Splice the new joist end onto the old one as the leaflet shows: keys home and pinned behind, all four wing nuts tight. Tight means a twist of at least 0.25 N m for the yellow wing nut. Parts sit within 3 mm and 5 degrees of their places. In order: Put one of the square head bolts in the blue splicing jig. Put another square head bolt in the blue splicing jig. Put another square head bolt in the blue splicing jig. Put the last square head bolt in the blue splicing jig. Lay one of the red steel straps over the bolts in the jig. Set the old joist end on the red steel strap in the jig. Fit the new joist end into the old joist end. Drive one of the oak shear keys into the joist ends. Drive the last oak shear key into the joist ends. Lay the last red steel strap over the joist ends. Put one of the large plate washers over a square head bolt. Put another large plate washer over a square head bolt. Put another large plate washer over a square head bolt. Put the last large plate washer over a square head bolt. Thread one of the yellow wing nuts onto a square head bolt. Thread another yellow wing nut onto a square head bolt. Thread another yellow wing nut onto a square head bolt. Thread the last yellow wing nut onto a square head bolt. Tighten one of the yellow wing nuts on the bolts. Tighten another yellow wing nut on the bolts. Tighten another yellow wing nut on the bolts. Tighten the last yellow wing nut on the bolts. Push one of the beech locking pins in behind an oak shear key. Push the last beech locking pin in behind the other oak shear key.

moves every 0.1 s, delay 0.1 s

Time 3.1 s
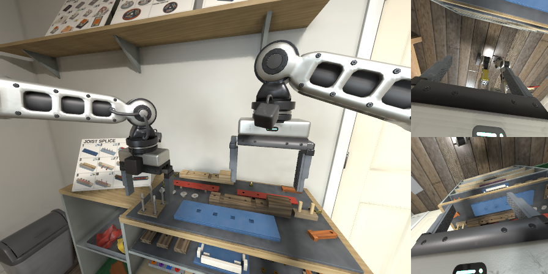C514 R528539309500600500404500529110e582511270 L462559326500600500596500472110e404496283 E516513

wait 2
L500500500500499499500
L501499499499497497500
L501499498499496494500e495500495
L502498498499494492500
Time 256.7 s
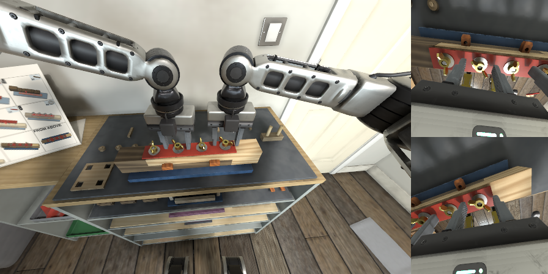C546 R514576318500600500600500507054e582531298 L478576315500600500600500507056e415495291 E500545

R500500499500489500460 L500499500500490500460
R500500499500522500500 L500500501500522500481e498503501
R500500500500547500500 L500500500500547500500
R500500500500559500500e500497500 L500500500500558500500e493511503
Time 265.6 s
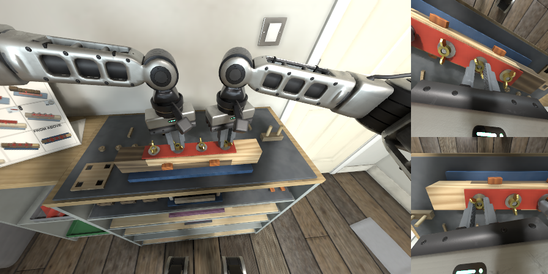C545 R514576318500600500405500470018e582531298 L478576315500600500405500470018e409509294 E500545

R500500500500501500500 L499500500500501500500
R500500500500498500500 L500500500500498501500
R500499499500477500500 L501500500500476501500e504494500
R500499499500453500500e500497500 L501501500500453500500
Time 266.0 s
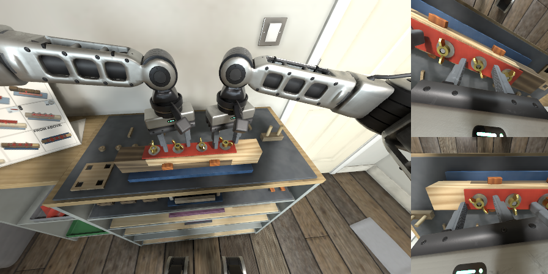C546 R514576318500600500405500469055e582531298 L478576315500600500405500469055e409510294 E500545

R500500500500442500500 L501500500500442500500
R500501500500440500500 L500500500500440500500e504492499
R500501500500439500500 L500500500500440500500
R499500500500439500500 L500500499500440500500e504490498
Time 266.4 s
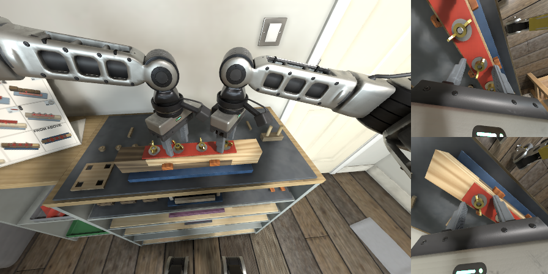C546 R514576318500600500454500411055e582531298 L478577315500600500454500411055e411506294 E500545

R499500500500440499500 L500500500500439500500
R500500500500440499500e501496500 L500500500500439500500
R501500500500439500500 L500500500500440500500e505489498
R501500500500439500500 L501499500500440500500
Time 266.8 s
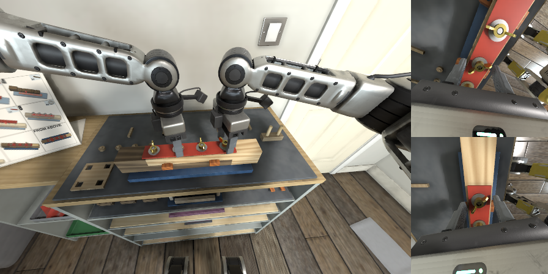C545 R514576318501600500541500409055e582530298 L478576315500600500541500409055e412502293 E500545

R500501500500440500500 L501499500500439500500e505489498
R499501500499440500500 L500500500500439500500e506489497
R500499500500440500500 L500500501500440500500
R501499500500443500460 L500500500500444500460e506488496
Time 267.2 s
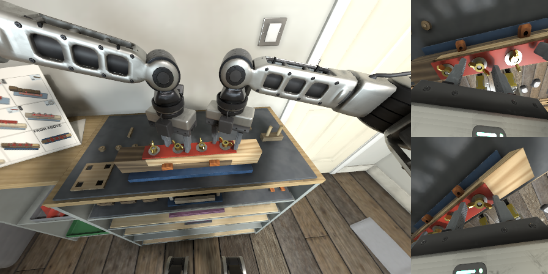C546 R514577318500600500597500475055e582531298 L478577315500600500597500475055e414497292 E500545

R501500501500463500460 L500500500500464499460
R500500501500490500460 L500500500500490500462
R500499500500522500481 L500500501500521500500
R500499500500547500500 L500500500500547500500e494509503
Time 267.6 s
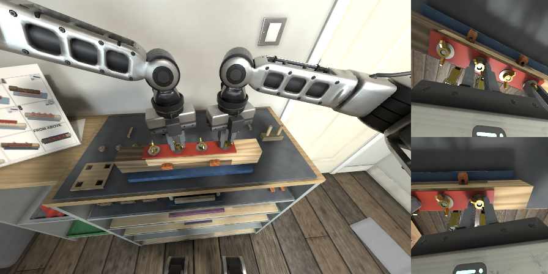C545 R514576318500600500596500527018e582531298 L478576315500600500596500527019e416494291 E500545

R500499501500558500500 L499500500500559500500
R500499501501560500500 L499500500500561500500e494511503
R500499500501561500500 L499500500500560500500
R500499500501561500500e500498500 L499500500500560500500e496510502
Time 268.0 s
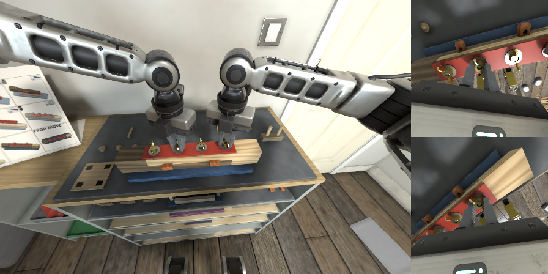C546 R514577318500600500588500453018e582531298 L478577315500600500588500452019e413499292 E500545

R500499500500561500500 L499500500500561501500
R500499501500561500500 L499500500501561501500e498510503
R500499501500560500500 L500500500501560501500
R500499500500560499500 L500500500500560500500e499507502
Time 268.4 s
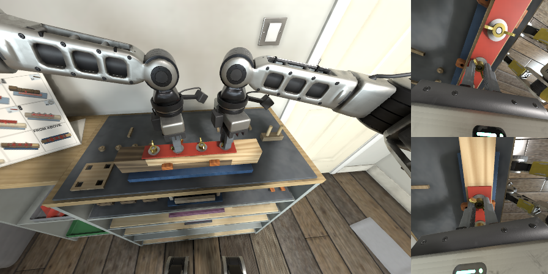C546 R514577318500600500517500401018e582531298 L478577315500600500517500401019e411504293 E500545

R500499500501561499500 L500500500500561500500
R501499500501561500500e501497500 L500500500500561500500e498506501
R501499500500560500500 L500499500500560500500
R501499500500556500537 L500499500500556500537
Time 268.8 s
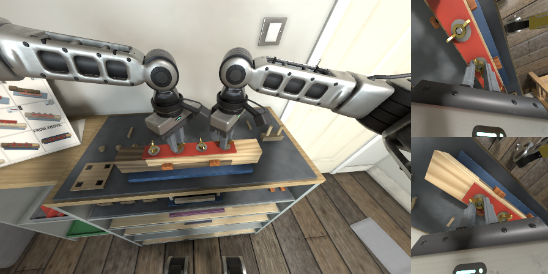C546 R514577318500600500434500425018e583531298 L478577315500600500434500425019e410507294 E500545

R500499499500537499500 L500499500500537500500
R500499499500511499500 L500499500500511500500
R499500500500478500500 L500501500500478500500e502494499
R499500501500453500500 L500501500500453500500
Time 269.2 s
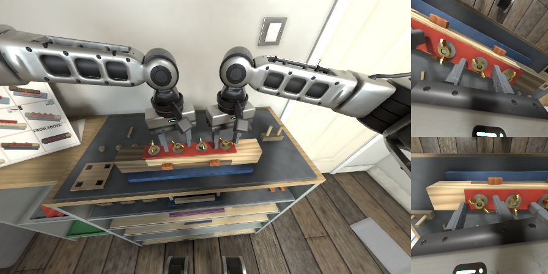C545 R514576318500600500405500469055e582531298 L478576315500600500405500469056e410510295 E500545

R500501500500442500500 L500500499500442500500
R500501499500440500500e500498500 L500500499500440500500e504491499
R501501500500439500500 L500500500500439500500
R501500500500439499500 L500500500500439500500e504490498
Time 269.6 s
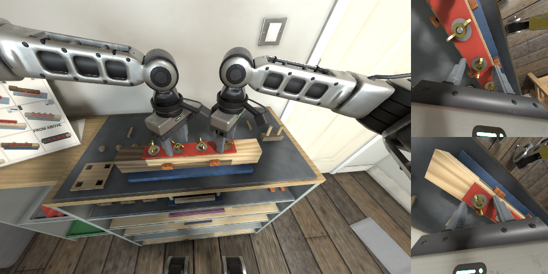C546 R514577318500600500454500411055e582531298 L478577315500600500454500411056e410506294 E500545

R500500500500440499500 L500500500500440500500
R500499500500440500500 L500500500500440500500e505490498
R500499501500440500500 L501500500500439500500
R500500501500439500500e500497500 L501500500500439500500e505489498
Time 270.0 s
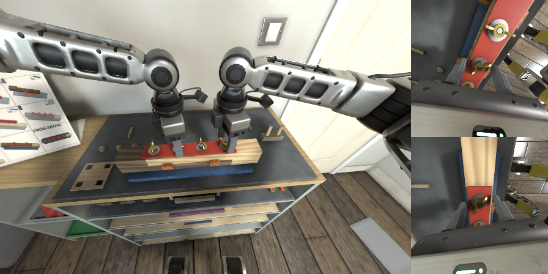C546 R514576318500600500541500409055e582531298 L478577315500600500540500409056e412502293 E500545

R500500500500439500500 L500500499500440500500
R500500500500440500500 L499499499500440500500e504488496
R500500500500440500500 L499499500500440499500
R499500500500444500500 L500499500500444499500e505488496
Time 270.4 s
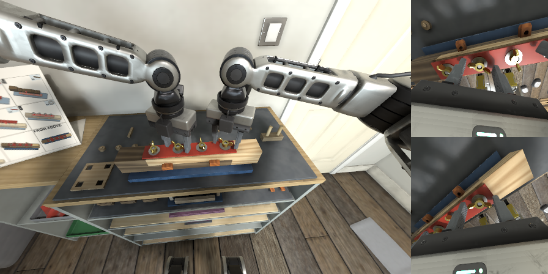C545 R514576318500600500597500475055e583531298 L478577315499600500597501475056e414498292 E500545

R499500500500464500500 L500500500500464500500
hold
R500500500500498500500 L500500500500498500500
L500500500
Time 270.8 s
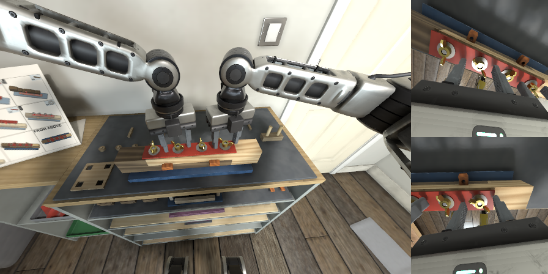C545 R514577318500600500596500529055e582531298 L478577315500600500596500528056e416494291 E500545

hold
R501500500500500500460 L500500500500500500460
R501500500500499500460 L500500500500499500460
R500500500500503500460 L500501500500503500460
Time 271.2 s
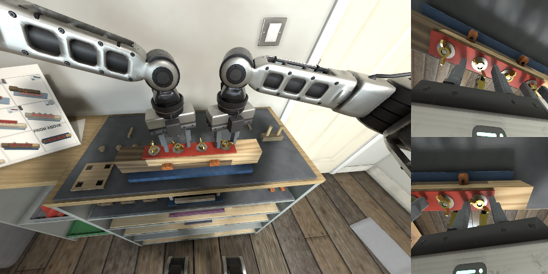C546 R514576318500600500596500529026e582531298 L478577315500600500596500529038e416494291 E500545

R500500500500524500500 L500501500500524500477
R500500500500547500500 L499501500500547500500e495510503
R500500500500558500500 L499501500499558500500
R500500499500560500500e500497500 L500501500500561500500e495512503
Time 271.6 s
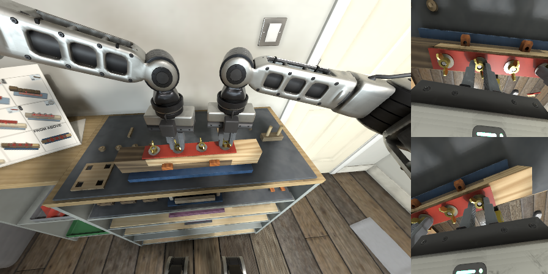C546 R514577318500600500599500484018e582531298 L478577315500600500599500484019e414497291 E500545

R500500499500561500500 L500501500500561500500
R500500499500561500500 L500501500500561500500e496511503
R500500500500560500500 L500501500500560500500
R500500500500560500500 L500501500500560500500e498510503
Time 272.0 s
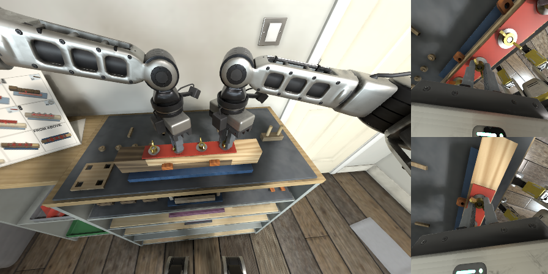C546 R514576318500600501549501413018e583531298 L478577315500600500549500413019e412501293 E500545

R500500500500561500500 L500501500500561500500
R500500501500561500500 L500501500500561500500e498508502
R500500501500561500500 L499502500500560500500
R500501501500561500500e500499500 L499502500500560501500
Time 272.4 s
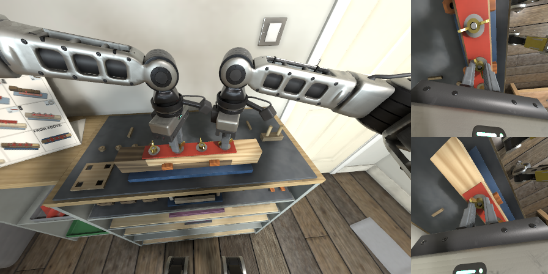C545 R514577318501600500462500407018e582531298 L478577315500600500462500407019e411506294 E500545

R500500501500560500500 L499502500500561501500
R500500501500556500537 L499502501500557501537
R500500501501537500500 L499502500500536500500e500504500
R500501500500511500500e500499500 L500501500500510500500
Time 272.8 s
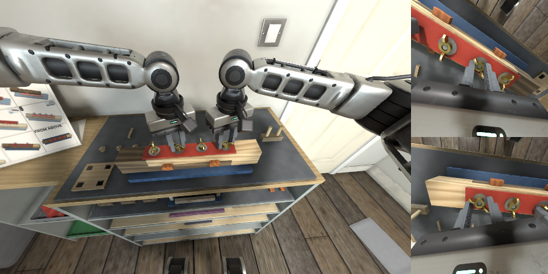C545 R514577318500600500406500465048e582532298 L478578315500600500406500466036e410510295 E500545

R500500499500478500500 L500499500500479500500
R501500499500453500500 L500500500500453500500
R500501499500442500500 L500501500500441500500e502493498
R500500500500440500500e500499500 L500500500500440500500
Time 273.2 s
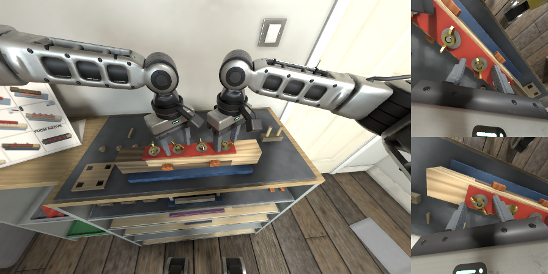C545 R514577318500600500427501431055e582532298 L478578315500600500427500431056e410509294 E500545

R500499500500439500500 L500499499500440500500
R500500500500439500500 L500499499499440500500
R500501500500440499500 L500500500499439500500e504491498
R500500500500440499500e501496500 L500500501500439500500
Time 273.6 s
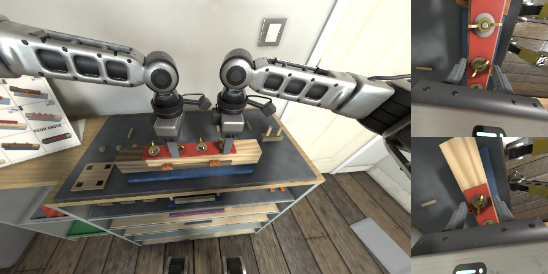C545 R514577318500600500508500400055e583532298 L478577315500600500508500400056e411505294 E500545

R500499500500439500500 L500500500500440500500
R500499500500439500500 L500500500500440500500e504490498
R500500500499440500500 L500500501500440500500
R500500500500440500500 L500499501500440500500e506487497
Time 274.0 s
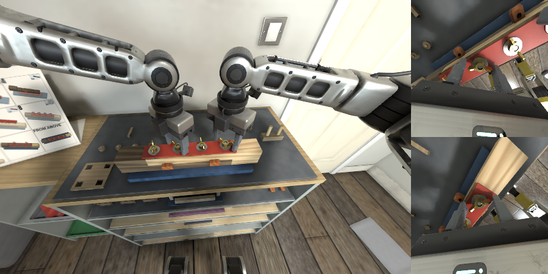C546 R514576318500600500583500445055e583530298 L478577315500600500583500444056e413501292 E500545

R499500500500440500500 L500500500500439500500
R499500500500443500460 L500500500500443500460
R499500501500463500460 L500500500500464500460
R500500501500490500460 L500500500500490500460
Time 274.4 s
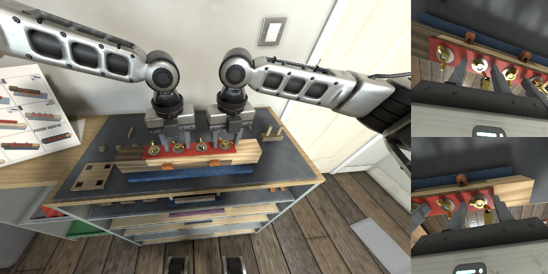C545 R514577318500600500597500524041e582531298 L478577316500600500597500524035e415496291 E500545

R500500500500522500474 L500500500500522500479e499502501
R500500499500547500500 L500500499500547500500
R500500499500558500500e500499500 L500500499500558500500
R500500499500560500500 L500500499500560500500
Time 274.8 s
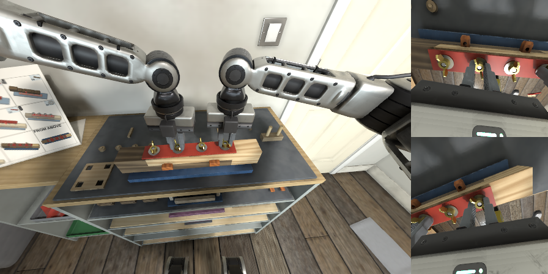C546 R514577318500600500599500484018e582531298 L478577315500600500599500484018e414497292 E500545

R500500499500561500500 L500500499499561500500e496510502
R500500499500561500500e500500500 L500500500499561500500
R500501500500561500500 L499499500500560501500
R500501500500560500500 L499499500500560500500
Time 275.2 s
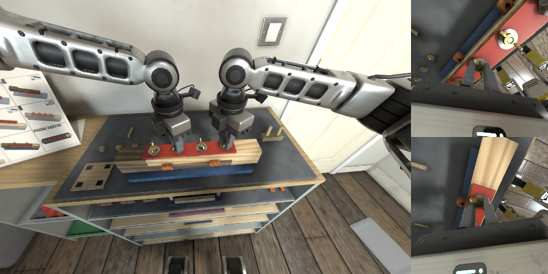C546 R514577318500600501549501413018e582532298 L478577315500600500549500413018e412502293 E500545

R500501500500560500500e500499500 L499499500500561500500e497510501
R500501500500561500500 L500499500500561501500
R500501500500561501500 L500499500500560501500e499507502
R500501500500561501500 L499499500500560500500
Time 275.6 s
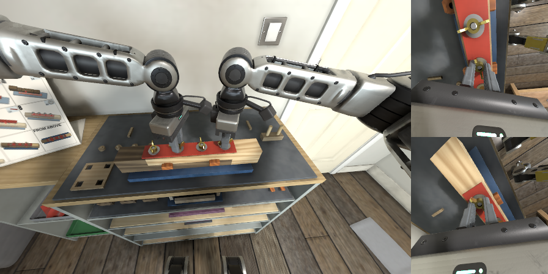C546 R514576318501600501462501407018e582531298 L478577315500600500462500407018e411506294 E500545

R500500500500561501500 L499499500500561500500e498506501
R500500501500556500500 L499500501500557500500
R500500501500535500500 L499500501500536501500
R500500501500513500500
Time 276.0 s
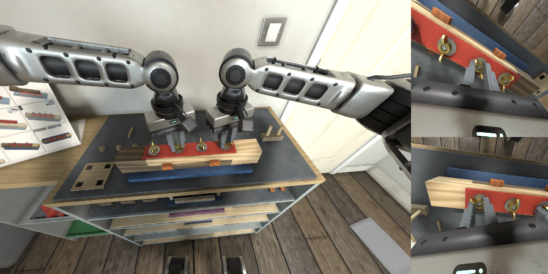C545 R514577318501600500406501465018e582532298 L478577315501600500406500466018e409509295 E500545

R500500501500503500500
hold
hold
R500500501500500500537 L500500501500501500537
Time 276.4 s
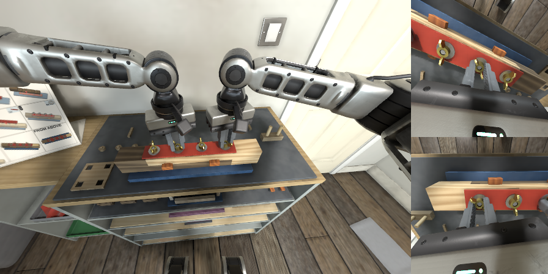C545 R514577318500600500405500470018e582532298 L478577315500600500405500470018e409510295 E500545

R500500501500497500500 L500500501500497500500
R500500500500476500500e501497500 L500500500500476501500e503495500
R500500500500453500500 L500500499500453501500
R499500500500442500500 L501500500500442500500e504491499
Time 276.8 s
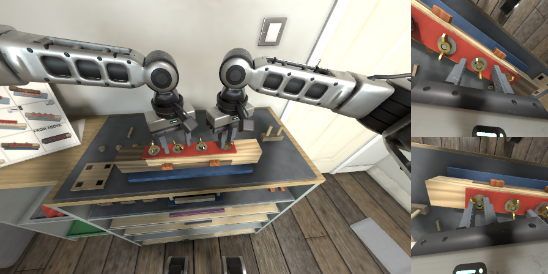C546 R514577318501600500414500449030e582531298 L478577315500600500414500449055e410509295 E500545

R499500500500440500500 L500500500500440500500
R500500500500439500500 L500500500500439500500e502491498
R500500500500439500500 L500500499500439500500
R500500500500440500500 L500500500500440500500e503490498
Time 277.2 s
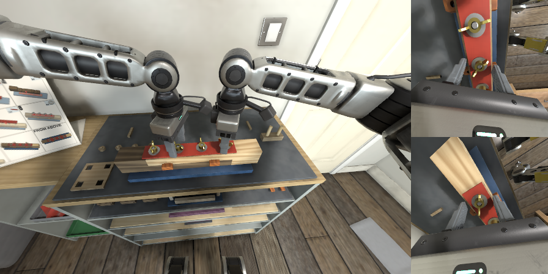C546 R514577318500600500486500401055e582531298 L478577315500600500486500401055e411506294 E500545

R500500500500440500500 L500500500500440500500
R500500500500439500500e500497500 L500500500500440500500e503489497
R500500500500439500500 L500500499500440500500
R500500500500440500500 L499500500500439500500
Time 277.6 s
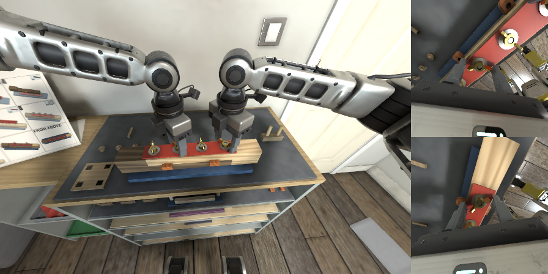C546 R514577318500600500569500427055e582531298 L478577315500600500568500427055e412502293 E500545

R500500500500440500500 L500500499500439500500e504489497
R500500500500439500500 L500500500500440500500
R501500500500443500460 L500499500500444500460e506489497
R500500500500464500460 L500499500500463500460
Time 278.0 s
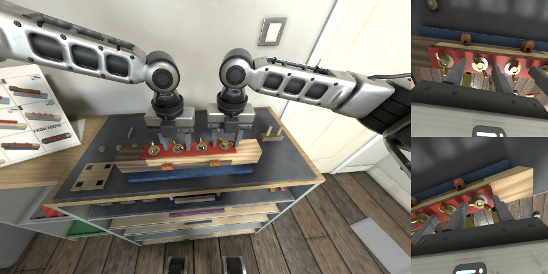C545 R514577318500600500600500508055e582531298 L478577315500600500600500507055e414497292 E500545

R500500500500490500460 L500500500500489500460
R500500500500521500490 L500501501500521500481
R500500500500545500490e501497500 L500501501500546499500e496508502
R500500500500557500491 L500500501500557499500
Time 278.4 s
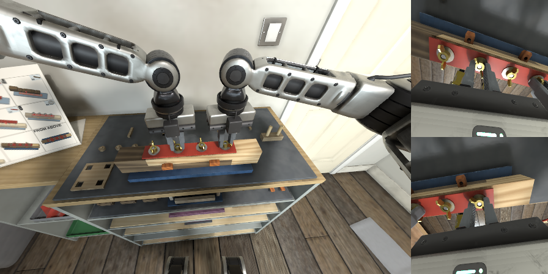C545 R514577318500600500600500507018e582532298 L478577315500600500600500507018e415496292 E500545

R500500500500559500500 L500500500500559500500
R500500500500559500500 L501500500500559500500e496511503
R500500500500559500500 L501500500500559500500
R500500500500558500500 L501500500500559500500e497509503
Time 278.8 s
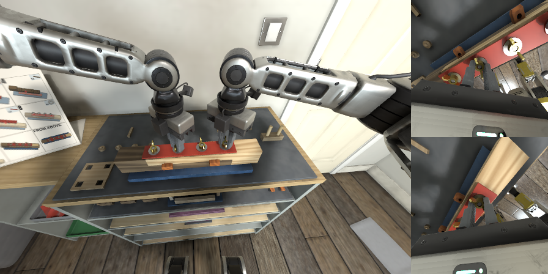C546 R514577318500600500569500428018e583531298 L478577315500600500569500428018e413501293 E500545

R500500500500558500500 L500500500499559500500
R500500500500559499500e499497500 L500500500499559500500e497508502
R500500500500559499500 L500500500500558500500
R501500500500559500500 L500501500500558500500
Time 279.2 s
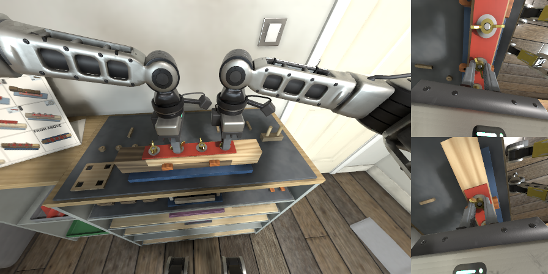C546 R514577318500600500490500400018e582531298 L478577315500600500490500401018e411505294 E500545

R501500500500559500500 L499501500500559500500e498507501
R501500500500559500500 L499501500500559500500
R500500500500559500500e500499500 L499501500500559500500
R500501500500559500500 L500501500500559501500
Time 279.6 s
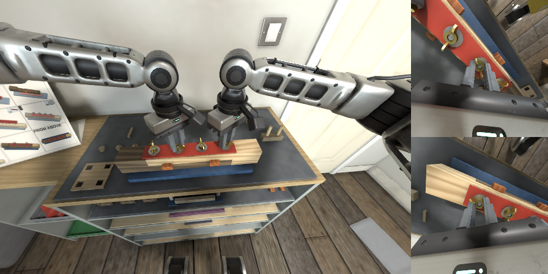C546 R514577318500600500417500444018e582532298 L478577315501600500417501444018e410508294 E500545

R500501500500557500500 L500501500500557501500
R500501499500549500500 L499501500500549500500e499505500
R500501499500539500500e501497500 L499502500500539500500
R500501499500529500500 L499502500500530500500
